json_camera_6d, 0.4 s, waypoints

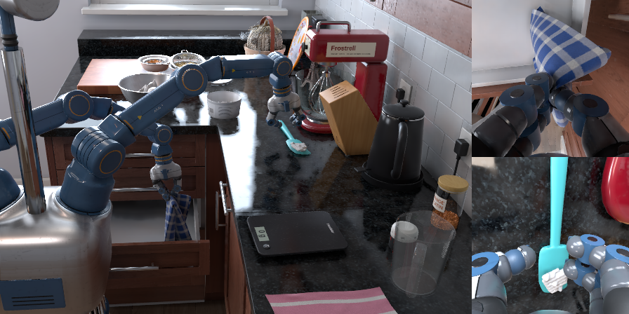R 173 -117 1823, 17 82 55, 97 -24 6, 30, tips 0 -27 108, 15 25 109, -15 26 110. L -236 129 1885, 11 96 27, 99 -13 6, 0, tips 0 10 116, 18 -6 119, -16 -7 119. Camera 1664, 3 -90 -44
{"right": {"position": [0.173, -0.117, 1.823], "rotation": [-0.183, -0.527, 0.830, 0.969, -0.238, 0.062], "gripper": 0.030, "thumb": [0.000, -0.027, 0.108], "index": [0.015, 0.025, 0.109], "middle": [-0.015, 0.026, 0.110]}, "left": {"position": [-0.236, 0.129, 1.885], "rotation": [-0.091, -0.265, 0.960, 0.990, -0.131, 0.058], "gripper": 0.000, "thumb": [0.000, 0.010, 0.116], "index": [0.018, -0.006, 0.119], "middle": [-0.016, -0.007, 0.119]}}

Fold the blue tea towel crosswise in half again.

{"right": {"position": [0.173, -0.117, 1.823], "rotation": [-0.183, -0.526, 0.830, 0.969, -0.238, 0.062], "gripper": 0.030, "thumb": [0.000, -0.027, 0.108], "index": [0.015, 0.025, 0.109], "middle": [-0.015, 0.025, 0.109]}, "left": {"position": [-0.242, 0.134, 1.908], "rotation": [-0.097, -0.311, 0.946, 0.988, -0.142, 0.054], "gripper": 0.000, "thumb": [0.000, 0.002, 0.111], "index": [0.016, -0.001, 0.116], "middle": [-0.015, -0.002, 0.116]}}
